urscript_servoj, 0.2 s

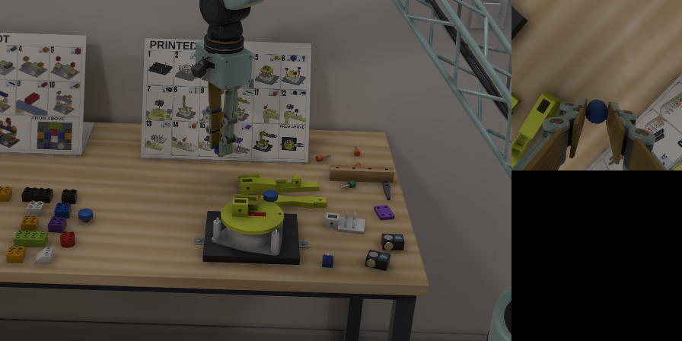R joints 46 45 84 0 50 98, 649 -643 898, 1 -1 -100, 58 -81 2, 30. Torso joints 42. Base. Camera 579 1164 1813, -1 -88 -48, -100 -1 4
servoj([0.8048, 0.7883, 1.4608, 0.0005, 0.8763, 1.7155])
rq_move(212)
set_torso([0.042])
set_base([0.000, 0.000, 0.0000])

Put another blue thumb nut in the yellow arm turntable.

servoj([0.7784, 0.7146, 1.5943, 0.0027, 0.8350, 1.6398])
rq_move(230)
